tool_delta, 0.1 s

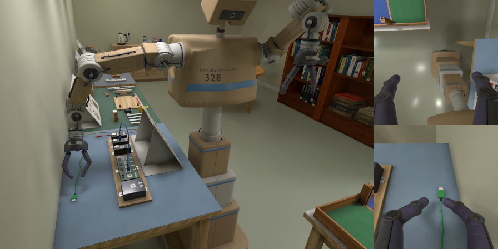R -421 621 805, 18 74 -65, -96 0 -27, 25, tips 0 -21 146, 0 21 147. L 435 255 887, 0 100 0, -93 0 -36, 126, tips 0 75 146, 0 -74 147. Base. Camera 705, 2 43 90, 100 -4 0

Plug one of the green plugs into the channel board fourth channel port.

R498503513500501500501t500500500i500500500 L500500500500500500500 B500500500
